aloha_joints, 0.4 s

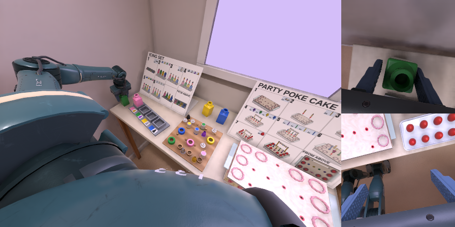R joints 100 87 -74 127 -73 110 -137, 300 -361 292, 0 0 -100, 0 -100 0, 110. L joints 89 84 -114 74 -105 62 -96, 373 680 59, 3 34 -94, 100 -8 0, 55. Torso joints 407. Base. Head 38 46. Camera 93 50 536, 55 43 -72, 62 -79 0
[1.561, 1.463, -1.994, 1.292, -1.826, 1.087, -1.682, 0.50, 1.748, 1.525, -1.299, 2.222, -1.280, 1.918, -2.392, 1.00, 0.407, 0.000, 0.000, 0.000, 0.664, 0.804]

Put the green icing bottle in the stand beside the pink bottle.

[1.565, 1.466, -1.991, 1.295, -1.828, 1.093, -1.684, 0.34, 1.748, 1.526, -1.299, 2.222, -1.280, 1.918, -2.393, 1.00, 0.407, 0.000, 0.000, 0.000, 0.662, 0.804]
